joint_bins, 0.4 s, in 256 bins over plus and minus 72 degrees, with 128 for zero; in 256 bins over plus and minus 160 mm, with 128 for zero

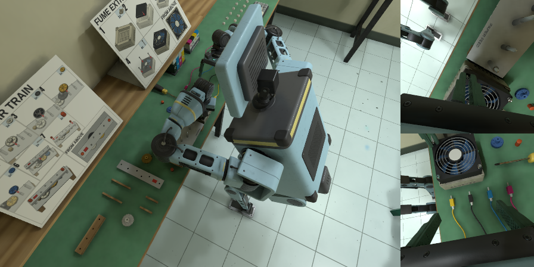R joints 110 65 -63 119 109 -80 -36, 451 -219 904, 1 50 -86, 100 0 1, 110. L joints 127 13 -84 112 95 -95 -154, 394 -9 877, 0 0 -100, 96 29 0, 8. Torso joints 297. Base. Camera 119 595 1892, 21 -43 -88, -90 -43 0

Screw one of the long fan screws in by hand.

128 128 128 128 128 128 128 255 128 128 128 128 128 128 123 13 128 128 128 128
